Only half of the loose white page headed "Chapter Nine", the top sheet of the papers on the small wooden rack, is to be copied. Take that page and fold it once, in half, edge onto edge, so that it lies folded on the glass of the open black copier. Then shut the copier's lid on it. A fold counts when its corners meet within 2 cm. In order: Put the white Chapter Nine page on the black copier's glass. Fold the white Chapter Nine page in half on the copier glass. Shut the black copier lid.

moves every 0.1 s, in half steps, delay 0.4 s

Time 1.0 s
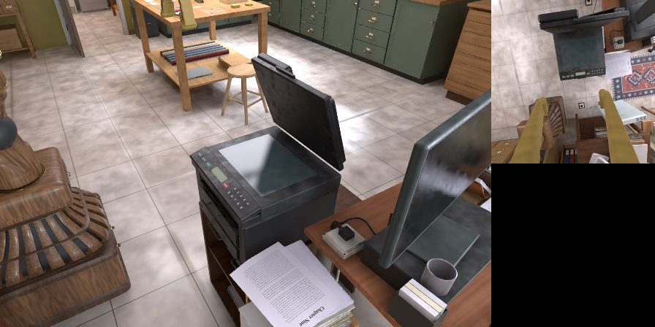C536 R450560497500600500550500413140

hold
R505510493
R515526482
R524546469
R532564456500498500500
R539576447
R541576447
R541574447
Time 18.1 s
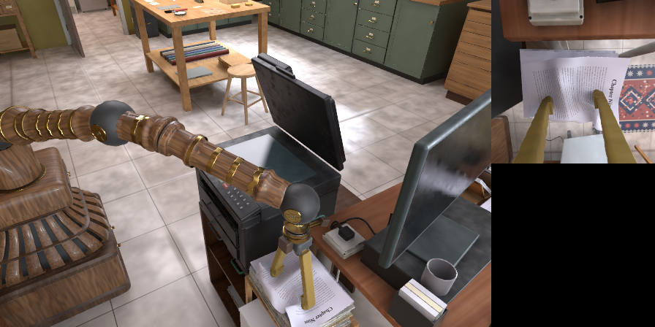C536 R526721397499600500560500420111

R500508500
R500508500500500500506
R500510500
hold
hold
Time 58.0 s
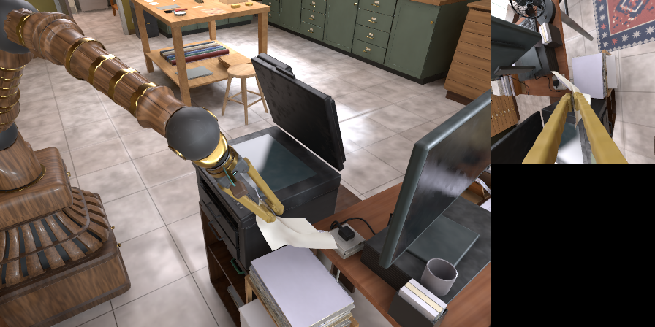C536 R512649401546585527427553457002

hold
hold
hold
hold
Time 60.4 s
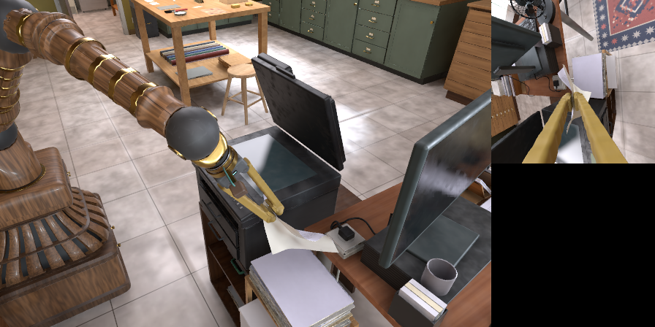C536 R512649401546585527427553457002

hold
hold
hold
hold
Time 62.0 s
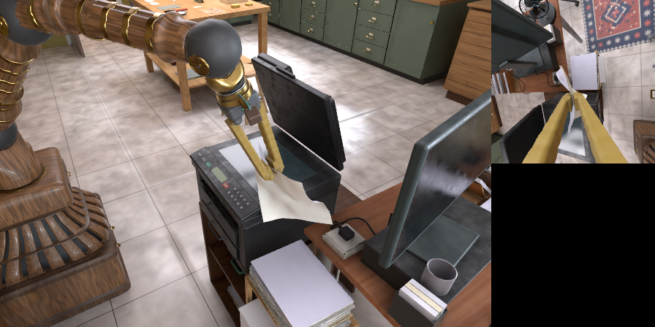C536 R511621411531593518420536452002

R476490592497500508500
R471498593499500508500
R470502593499498508500
R470502593497498506500
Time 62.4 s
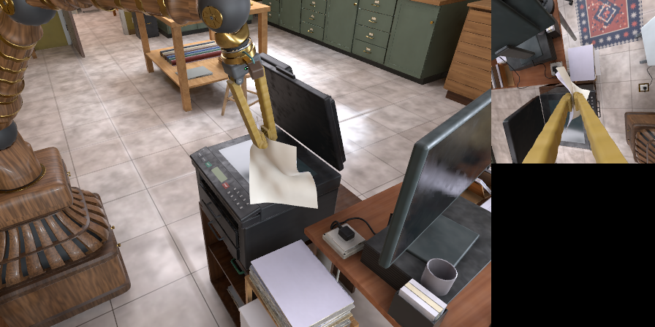C536 R508613430523597513417526451002

R472502591497500506500
R472502591499500506500
R471502593499500506500
R472502589499500506500
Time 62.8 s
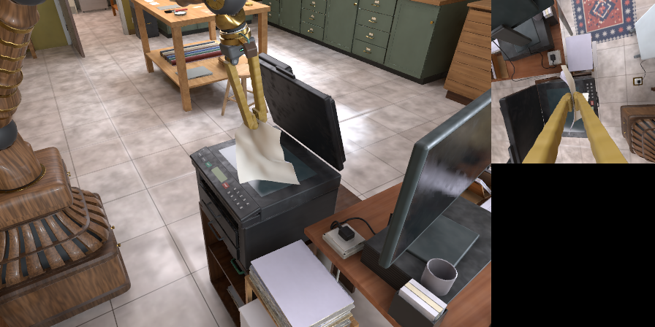C536 R502612451518598510416520450002

R477500568
R486502545499500504500
R493500521
R497500506
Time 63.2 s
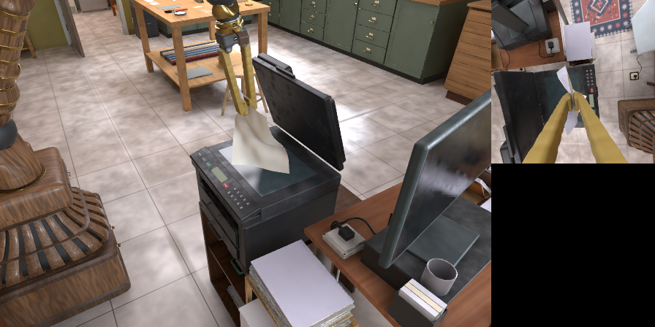C536 R496613471514599508415516450002

hold
hold
hold
R492502497505498493500
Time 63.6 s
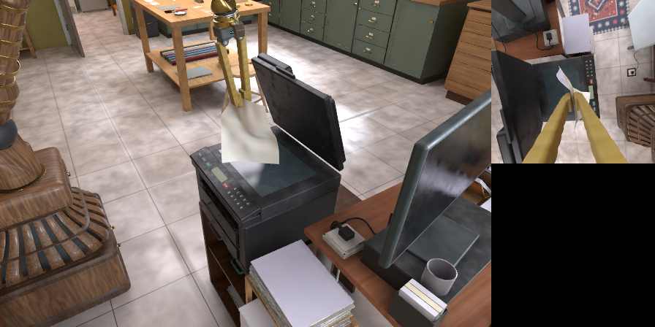C536 R492614482512599506414513450002

R481504491508498485500
R470504486513500480500
R460506483516502474500
R460506483518500470500
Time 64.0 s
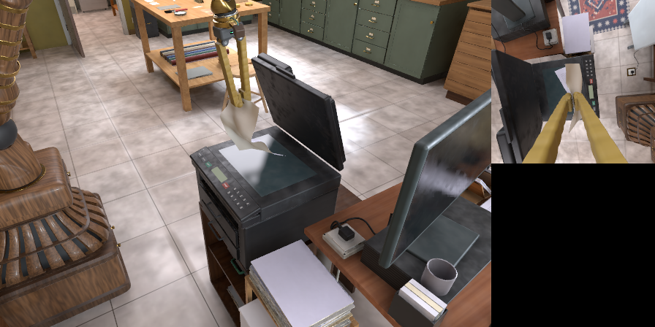C536 R492614482512599507414514450002

R458506480518500470500
R456508480518500470500
R456506480518500470500
R456506480518500470500
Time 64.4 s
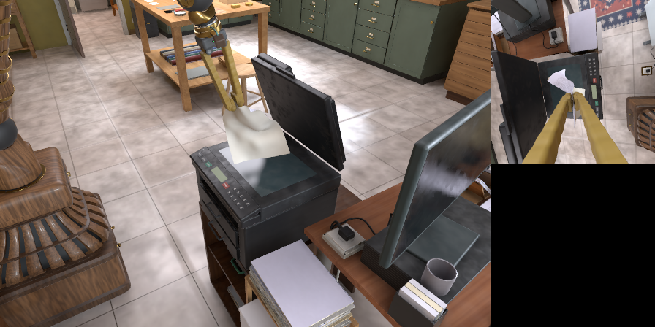C536 R486615479526595516418531451002

R458506480518500472500
R458506480516500472500
R458508482516500472500
R458506482518500472500
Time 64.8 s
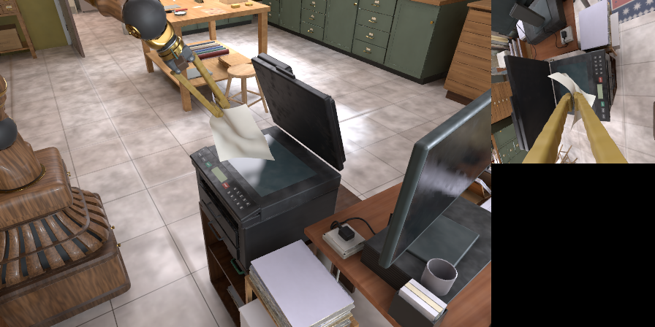C536 R476617475547583528428555457002

R460506481518500474500
R468504484513500478500
R479502489508500485500
hold
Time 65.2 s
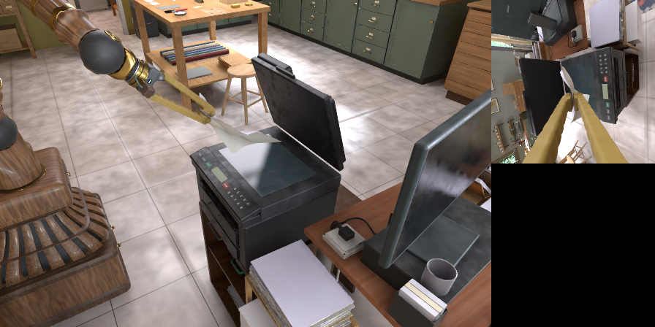C536 R467619471564566538443575466002

R498500500
hold
R500498500500500500500
hold
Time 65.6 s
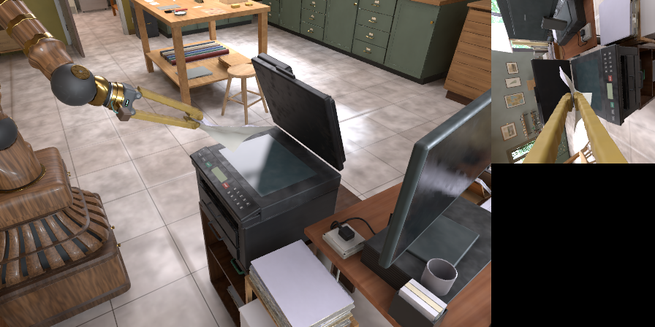C536 R460620467574551543456586474002

R500500500
hold
hold
hold
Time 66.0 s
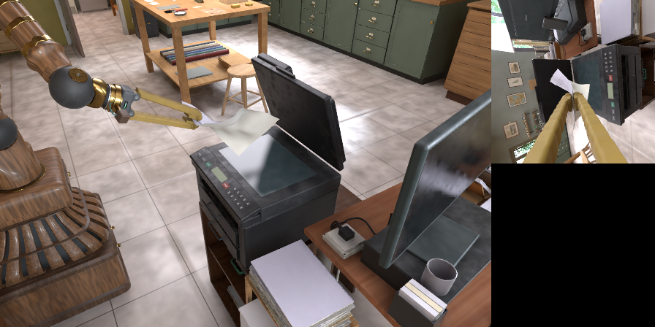C536 R459620467575550544457586474001

hold
hold
hold
hold
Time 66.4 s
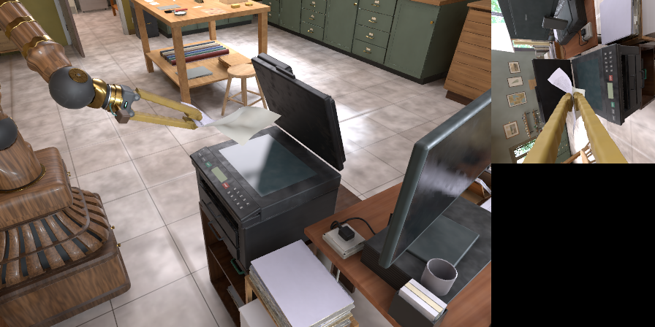C536 R459620467574550544457586474002

hold
hold
hold
hold
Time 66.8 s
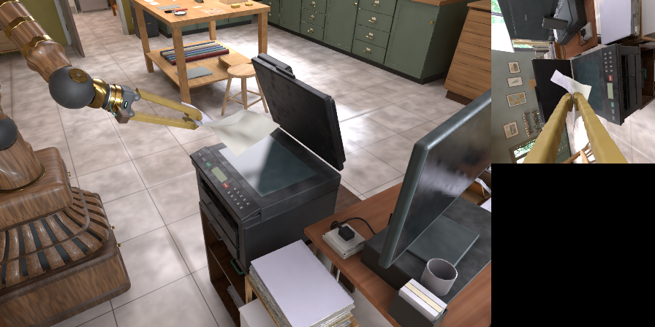C536 R459620467574550544457586474002

hold
hold
hold
hold
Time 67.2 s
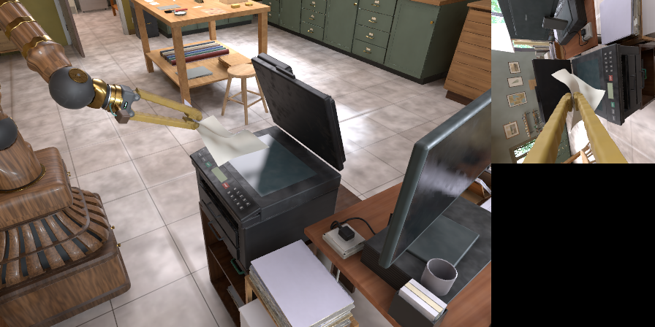C536 R459620467575550544457586474002

hold
hold
hold
hold
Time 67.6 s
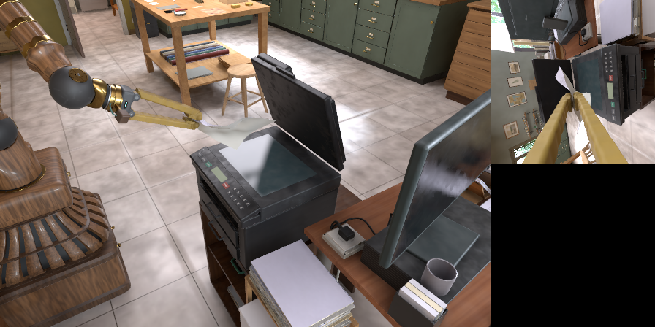C536 R459620467575550544457586474002

hold
hold
hold
hold
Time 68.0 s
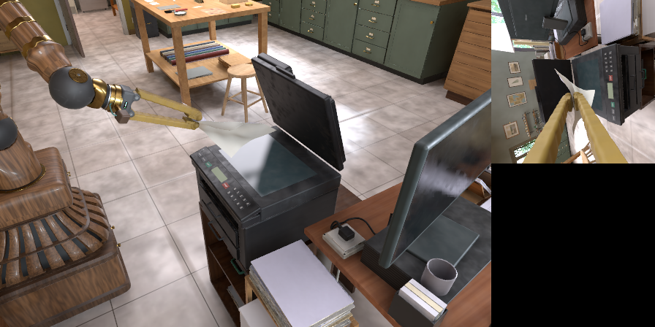C536 R459620467575550544457586474002

hold
hold
hold
hold
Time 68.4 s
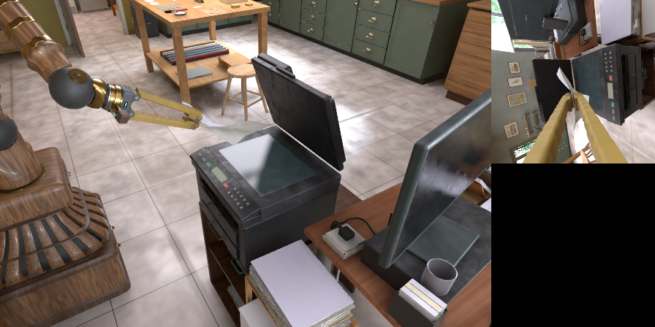C536 R459620467575550544457586474002

hold
hold
hold
hold
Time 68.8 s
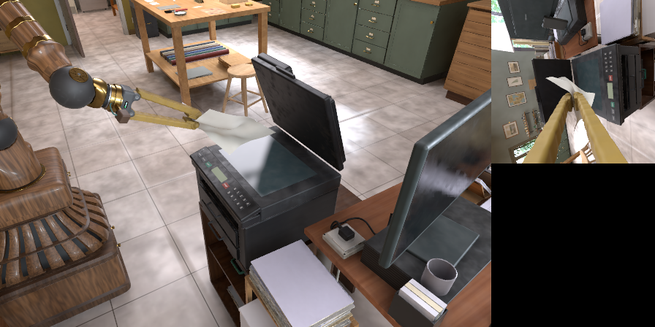C536 R460620467574550544457586474002

hold
hold
hold
hold
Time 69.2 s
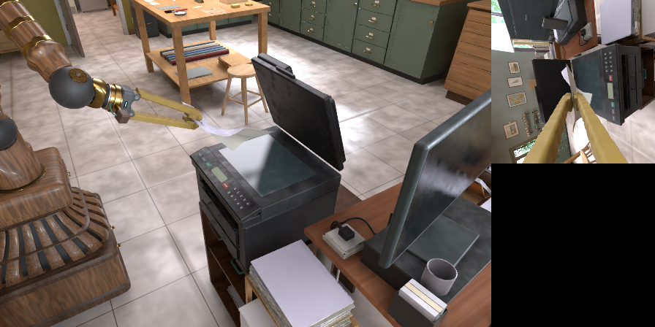C536 R459620467575550544457586474002

hold
hold
hold
hold
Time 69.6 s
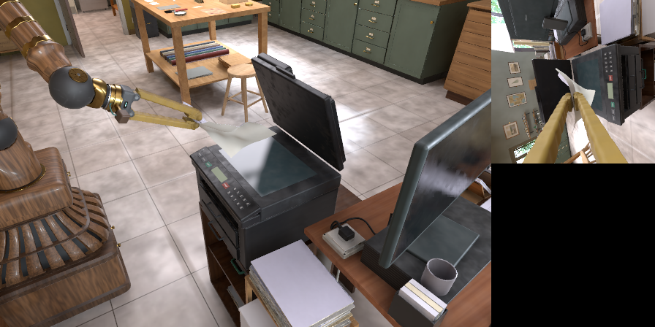C536 R459620467575550544457586474002

hold
hold
hold
hold
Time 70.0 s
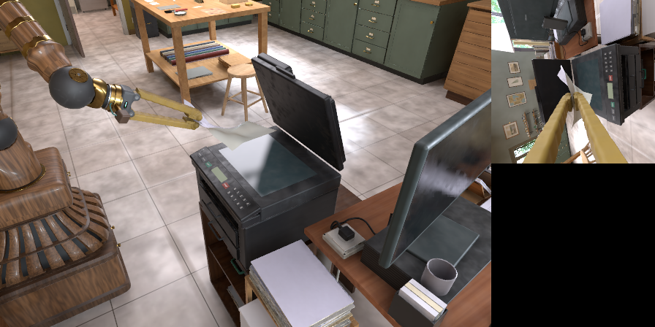C536 R459620467574550544457586474002

hold
hold
hold
hold
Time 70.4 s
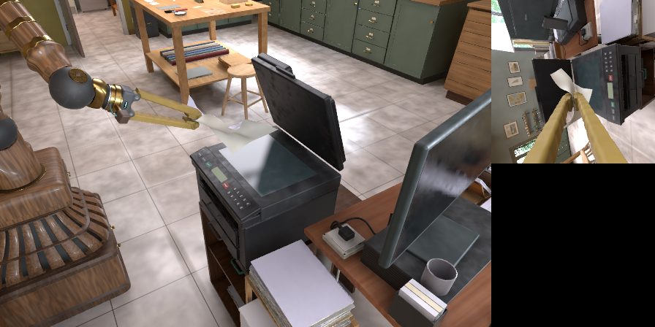C536 R459620467574550544457586474002

hold
R500500500515510508500
R500500500532520518500
R500498500547530526500
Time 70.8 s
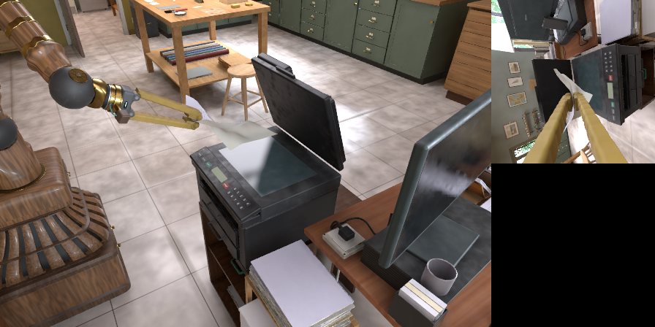C536 R459620467574550544457586474002

R500498500558538534500
R500500500563542539500
R500500500563544539500
R500500500563544539500
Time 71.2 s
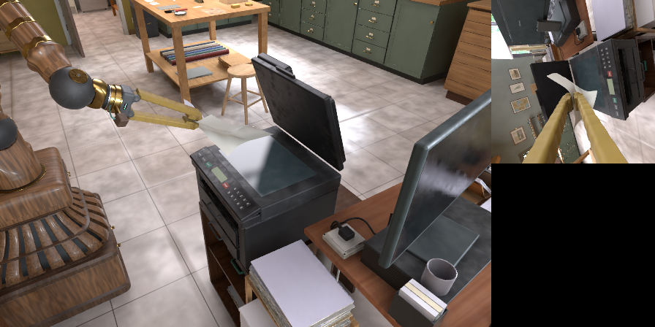C536 R460620467575550544450586488002

R500500500563544539500
R500500500564544537500
R500498500564544537500
R500498500565544539500
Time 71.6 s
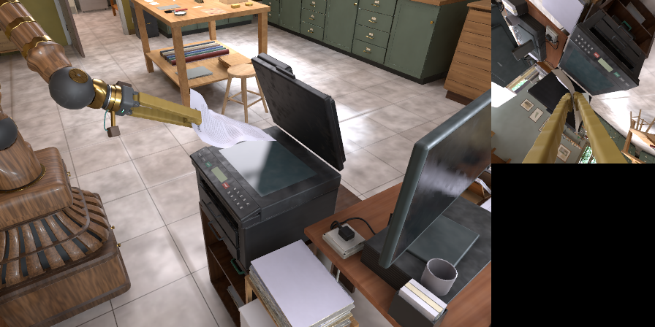C536 R460620467574550544433561543002

R498500500565544539500
R500500500563544539500
R500498500563542539500
R500500500565542539500
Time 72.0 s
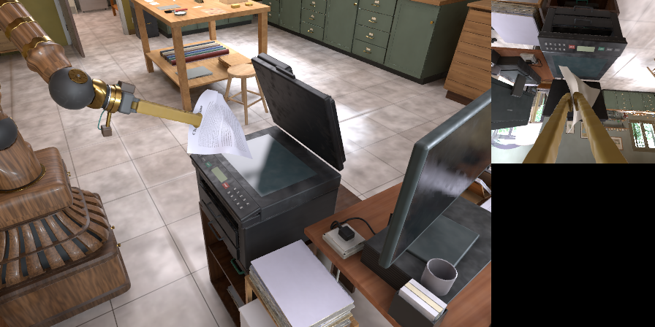C536 R460620467575550544445510583002

R500500500566544537500
R500498500564544537500
R498498500563542539500
R500500502556538536500
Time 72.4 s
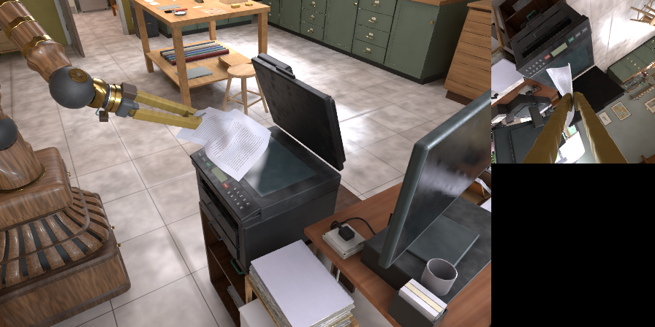C536 R460620467574550544480455587002

R500500500545530528500
R500500500528520518500
R500500500511508508500
hold
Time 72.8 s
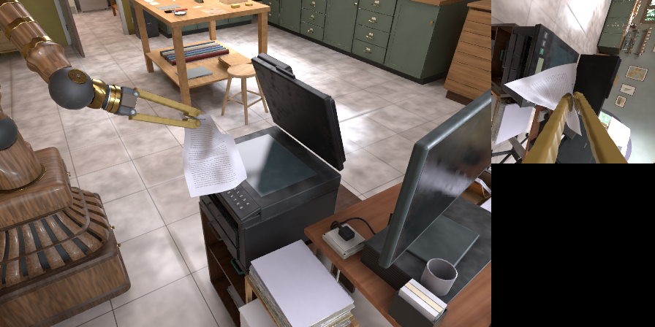C536 R459620467575550544523418553002

hold
hold
R483504490499502504500
R464512479497502508500
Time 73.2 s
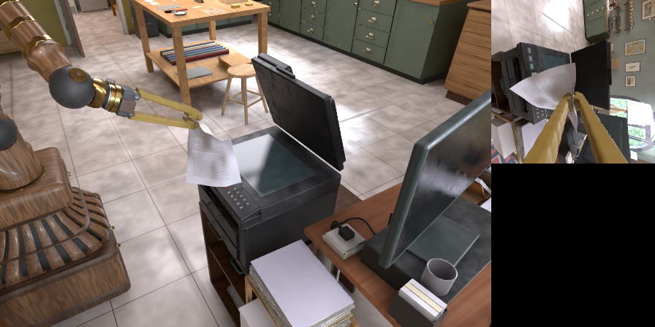C536 R460620467574551544542414529002

R448520469496502514500
R436530463493502519500
R442550466494502517500
R460568479494500513500
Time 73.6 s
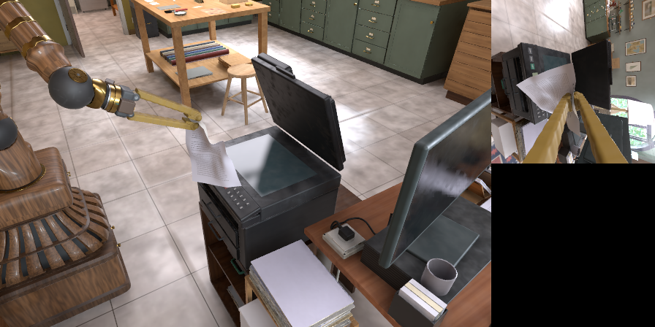C536 R458620466574551543542414529002

R485578492495500509500
R507580505497500508500
R536566521
R556546534498500502500
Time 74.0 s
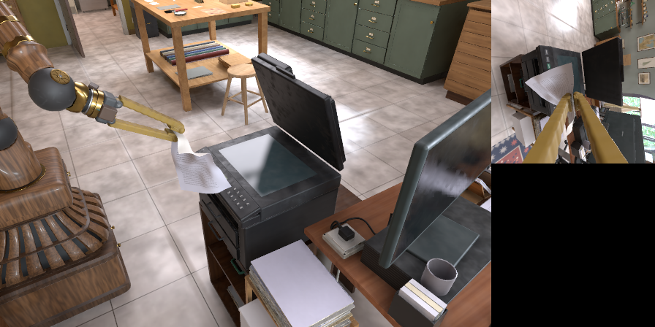C536 R446628459569560540551420530002

R565528541
R565512539501502496500
R565504539
R567498539503500496500
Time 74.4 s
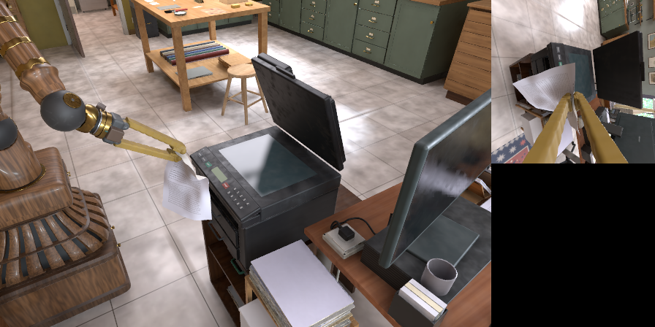C536 R447644460566564540555423532002

R565496539503500494500
R563498539
R563498539503500496500
R562498536503500494500
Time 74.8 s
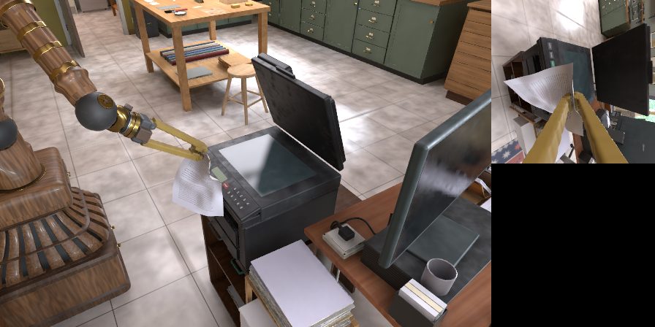C536 R462648469566564539555423532002

R562498536
R562496536503502496500
R562496536503502496500
R560498536
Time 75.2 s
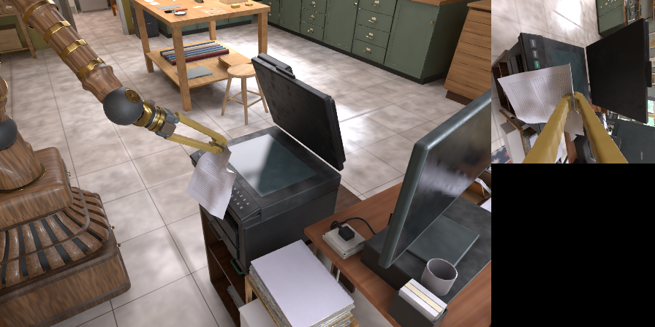C536 R477648477567562540553422532002

R560496536501500496500
R558496534503500496500
R558498534503500496500
R558498534
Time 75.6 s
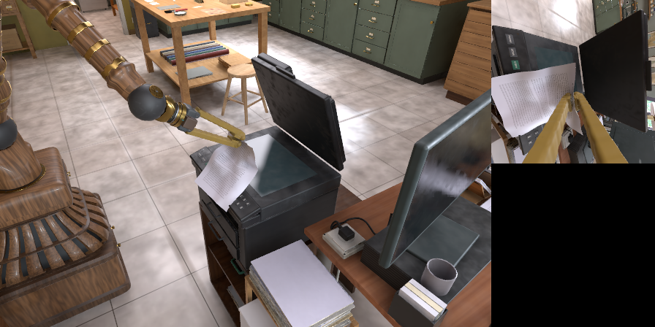C536 R491648486569560541552420530002

R558500536501500496500
R556500534
R552502531503502496500
R545506528503502496500
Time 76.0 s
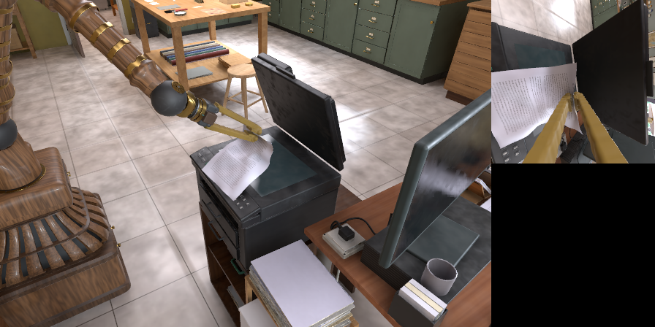C536 R504647493569559541551419530002

R534506521
R522504513503500496500
R511502506
hold
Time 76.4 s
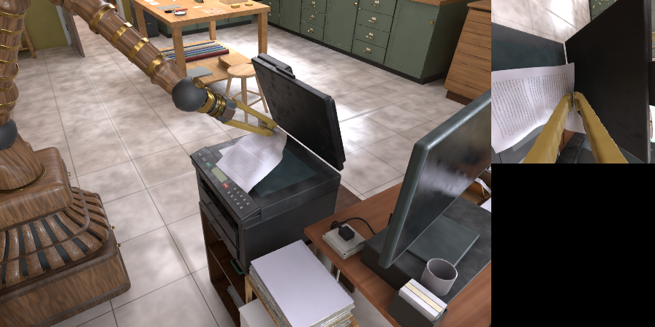C536 R517648501570558541550418529002

hold
hold
R507502505
R517504512500498500500
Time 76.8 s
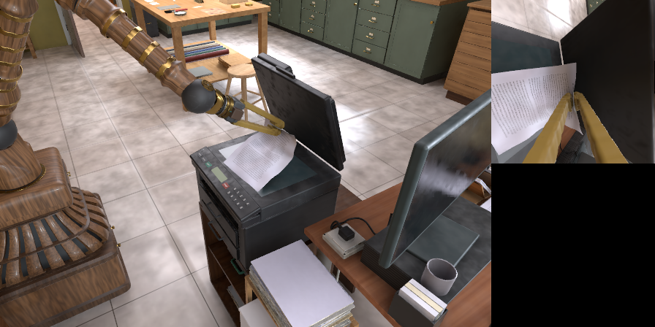C536 R522649504571556542548417528002

R528506520500496498500
R535506525501496496500
R535514527503496496500
R531522524503494496500
